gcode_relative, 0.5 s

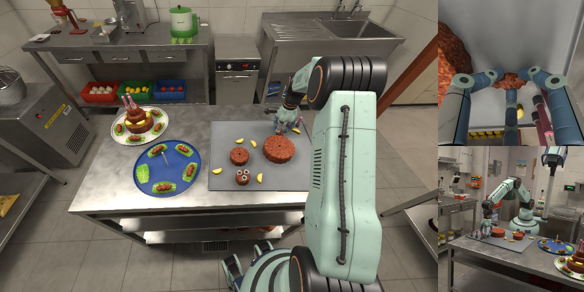R 498 -298 882, 0 0 -100, 58 -81 0, 27, tips 0 -21 147, 17 10 147, -20 12 147. Base. Head -20 52. Camera 45 185 1497, 59 -21 -78, -34 -94 0

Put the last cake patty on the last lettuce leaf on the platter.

G91 G1 X0.0 Y0.0 Z14.2 A0.0 B0.0 C0.0 S9.9
M100 (thumb) 0.0 6.7 -1.6
M100 (index) -2.1 -1.1 -2.2
M100 (middle) 6.2 -3.7 -1.6
